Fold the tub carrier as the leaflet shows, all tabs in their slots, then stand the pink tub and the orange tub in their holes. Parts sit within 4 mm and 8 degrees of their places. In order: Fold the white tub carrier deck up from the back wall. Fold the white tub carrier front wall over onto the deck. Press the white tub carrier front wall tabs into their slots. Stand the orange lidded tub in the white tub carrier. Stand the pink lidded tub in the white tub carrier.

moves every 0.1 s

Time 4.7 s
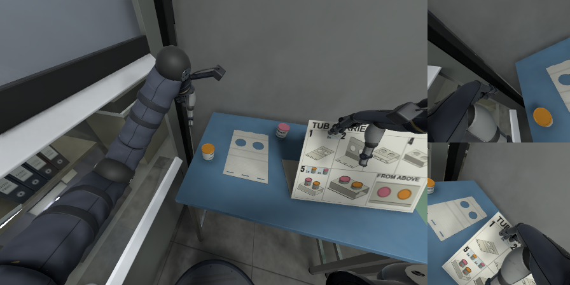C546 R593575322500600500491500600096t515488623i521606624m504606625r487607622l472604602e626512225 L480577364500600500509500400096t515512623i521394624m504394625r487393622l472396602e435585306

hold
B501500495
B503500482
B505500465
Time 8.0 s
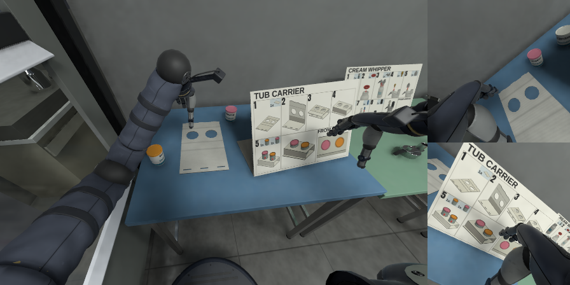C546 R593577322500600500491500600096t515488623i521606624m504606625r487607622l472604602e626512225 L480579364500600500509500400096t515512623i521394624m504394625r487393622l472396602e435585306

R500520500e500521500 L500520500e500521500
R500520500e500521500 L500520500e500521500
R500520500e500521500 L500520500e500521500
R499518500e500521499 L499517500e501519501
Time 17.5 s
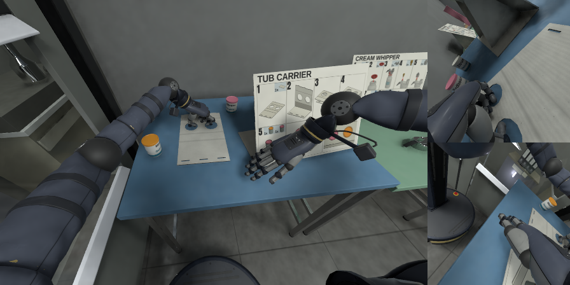C545 R552598315514599503402514484030t555604574i527644597m504653602r482645597l460621588e625521273 L486610385499599512400501491026t516482606i516426607m506456574r490460566l478461560e430572310

Lt501488500i501511501
Li501511501
Li500504502
Lt500502500i500502500m500500499r500500499l501500499
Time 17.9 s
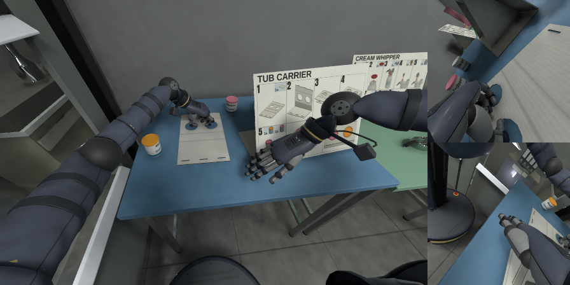C545 R552598315514599503402514484030t555604574i527644597m504653602r482645597l460621588e625521273 L487610385500599513400501491017t516476607i517432607m506456574r490460566l478461560e430572310

Lt501498498i501505498m500500497r500500497l501500497
Lt501495498i502508497
L500509496i501507498m500500497r500500497l501500497
L503509488500499500500t500492498i501510498m500500497r500500497l501500497e485508495
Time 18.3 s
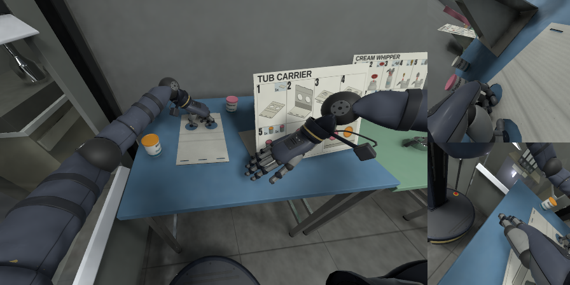C545 R552598315514599503402514484030t555604574i527644597m504653602r482645597l460621588e625521272 L487610385499599513400500491017t516476606i518432606m506456571r490460563l479461557e429572310

L507509478t501493498m500500497r500500497
L510509470499498501500
L512509467m500500497r500500497l500500498
L512510466499499500500
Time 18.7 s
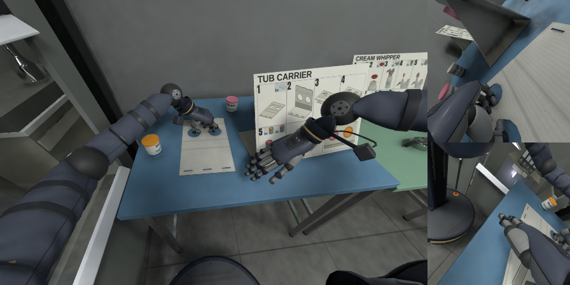C545 R552598315514599503402514484030t555604574i527644597m504653602r482645597l460621588e625521272 L491610372499599513401500488017t515476606i517432607m506456567r490460559l479461554e421576306

L512510466499498500500
L513510465m500500497r500499498l500499499
L513510465498499501500
L512510465498499501500
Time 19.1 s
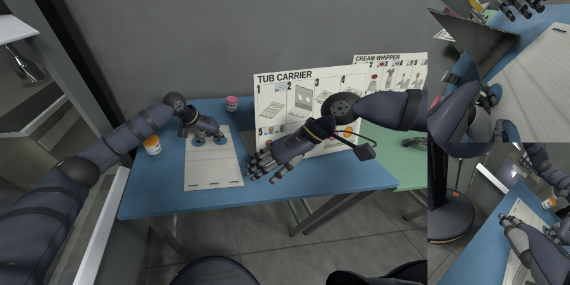C545 R552598315514599503402514484030t555604574i527644597m504653602r482645597l460621588e625521272 L496610360499599513401501486017t515476606i517432607m506456564r491459557l479460552e415581303

L511509468499498500500t503493497m500499498r499499499l500499499
L509509473
L506509481
L503509490498500501500t503493498r500498499l500499499
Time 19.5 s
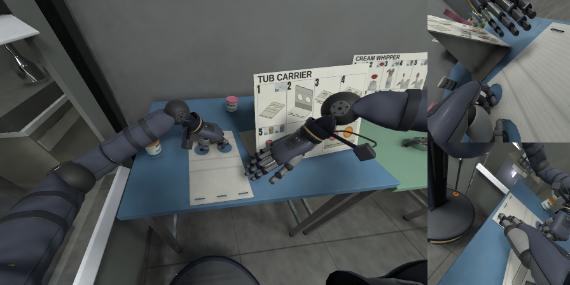C545 R552598315514599503402514484030t555604574i527644597m504653602r482645597l460621588e625521272 L500610350499599513401501484017t516476606i517432607m506455563r490459557l478459551e412583301

hold
hold
R492511500500502498500l500502497
R485521499500503496500
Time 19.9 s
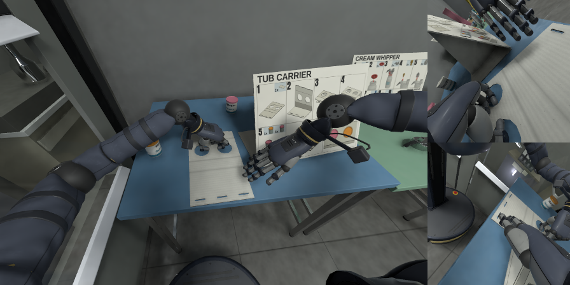C545 R551600315515599503402515485030t555604574i527644597m504653602r482645597l460621587e623520274 L500610349499599513401501484017t516476606i517432607m506455563r490457556l478458551e412583301

R487523500500502496500
R493519501501501497500
R498515500
R500513500 L499508499500500501500
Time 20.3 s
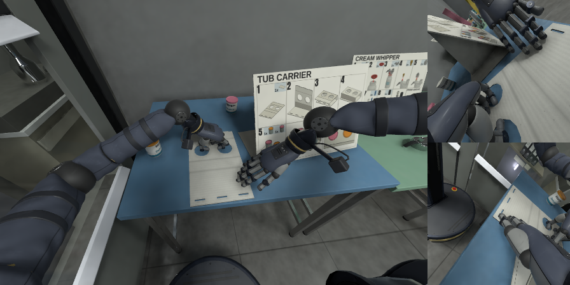C545 R548607315519598503403519487030t555604574i527644597m505655599r482645597l461621588e618518281 L500610349499599513401501484017t516476606i517432607m506455563r490457556l478458551e412583301

R500511500500500498500m499499502 L499502499503502501500e496497500
Rm499498503 L498495499507503502500
Rr500499502 L498490497512502502500
Rm498495506r500499502 L500487496517501502500
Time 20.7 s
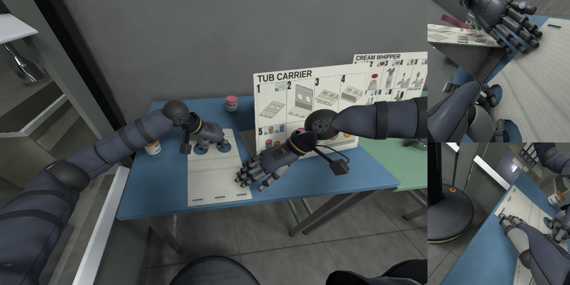C546 R547608315516599503402516487033t555604574i527644595m506659595r483646596l461621588e620520280 L499608349497597523401500487017t516476607i517433608m506455563r490457556l478458551e409581300

Ri500498502m497494507 L501487495518500503500
Rm497494508 L502487494518500503500
R501505500 L502487492519500502500
Rm497493509 L502486491519500502500t502492496i502509496
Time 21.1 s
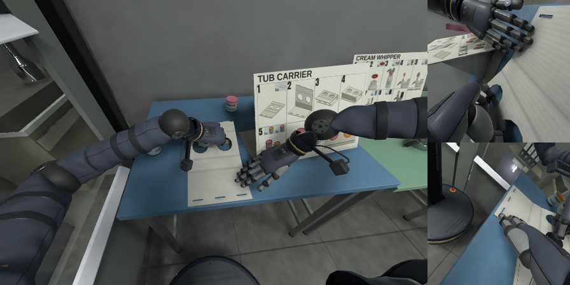C546 R547608315516599503402516487032t555604574i527644596m506658596r483646597l461621588e620520280 L499601348493585552401500487017t516476608i517433608m506455563r490457556l478458551e406580299

Ri500498502m496491511 L502486489518500502500
Rm496491511 L503487487518500502500
R501505500i500498503m496490512r499498502 L503488486517500503500
Ri500499502m496489513 L504489485516500503500
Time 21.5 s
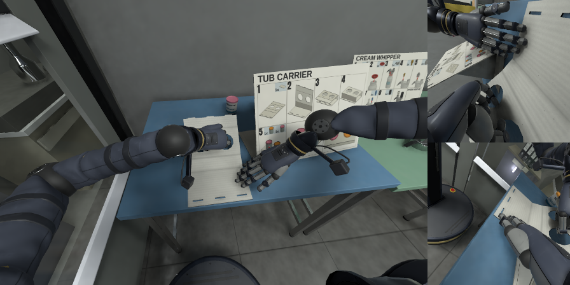C545 R547608315515599503402515487031t555604574i527643597m505657597r482645598l461621587e620520280 L500595344490568572401500487017t517476608i518433608m506455563r490457556l478458551e405581298

Rm496487514 L504492485515501502500
Rm496487514r500499501 L504494486513501501500
Rm496486515 L501495493508499501500t500494499i501506499
Rm497485515 Lt499502503i499498504m500501512r500503510l501503509
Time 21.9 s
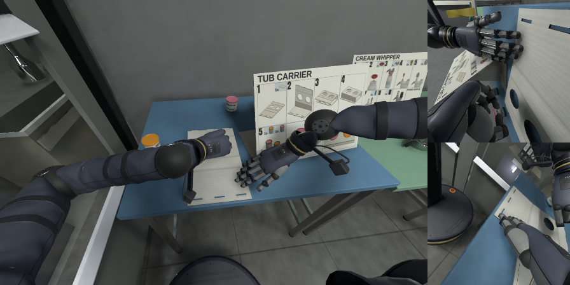C545 R547608315515599503402515487031t555604574i526643598m504657598r482644598l461621587e620520280 L501591340489556582401500487002t518467604i519444604m506455563r490457556l478458551e405583297

Ri501500500m497485516 Lt500500503
Rm497484516r501500500 Lt500503501i499497502
Ri501500499 Lt500497498i500503498m500500501r500500501l500500501
Ri500501499 Lt500498500i500499500m500500501r500500501l500500501
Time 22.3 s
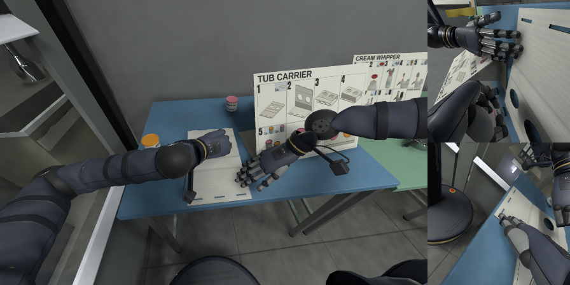C545 R547608315515599504402515487031t555604574i527643597m504656599r482644598l461621587e620520280 L501591340489556582401500487003t518467605i518442607m506457573r490460565l479461559e406583298

Rm497483517r500501499 L500501502
Rm497482517 Lm500500501
Rm497482518 L500501502
Rm497481518
Rm497480518
L500501501
